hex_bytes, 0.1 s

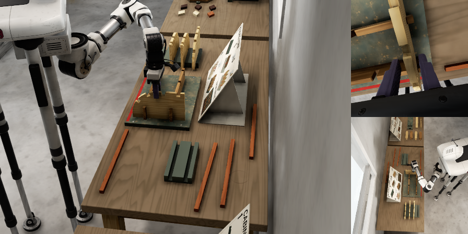R -103 983 1532, 0 100 0, -17 0 -99, 30. Base. Camera 1125, -2 58 81, 100 3 0

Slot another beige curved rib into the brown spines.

8047937408038037E6A81800800800
